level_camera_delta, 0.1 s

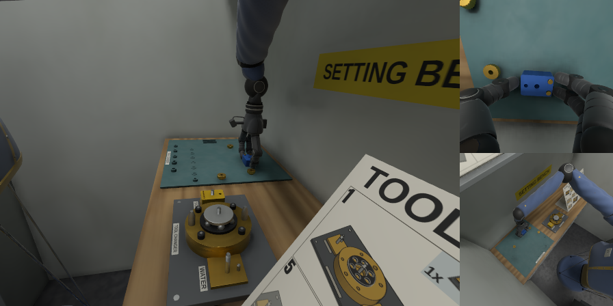R 88 304 714, 0 100 0, -20 0 98, 64, tips 0 -44 171, 15 42 172, -15 43 172. Camera 328, 2 37 93, 100 -5 0

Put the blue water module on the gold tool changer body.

R500500500500500500489t500506491i500495493m500494493
